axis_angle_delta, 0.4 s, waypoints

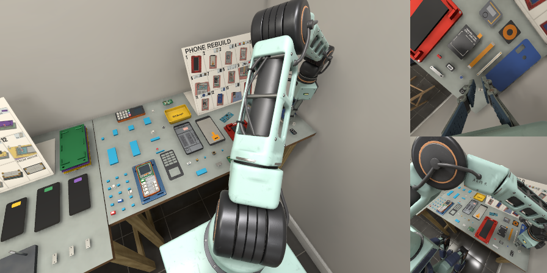R 359 -497 60, 0 0 -100, 86 -50 0, 20. Base. Camera -13 101 660, 55 -28 -78, -45 -89 0

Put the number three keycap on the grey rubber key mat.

position: -1.9 -3.1 -3.2; rotation: 0.02 0.01 -1.00 18.0
base: 0.0 0.0 0.0
